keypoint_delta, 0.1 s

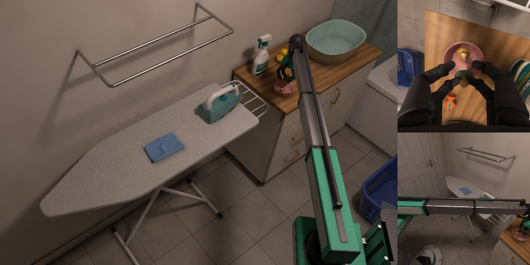R 532 1379 1571, 0 100 0, -80 0 60, 30, tips 18 -23 146, 18 23 147, -18 13 146, -18 -13 147. Camera 1487, 3 76 64, 100 -3 0

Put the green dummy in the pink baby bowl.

R497500497497500502504500496t500500500i500500500m500496499r500505498
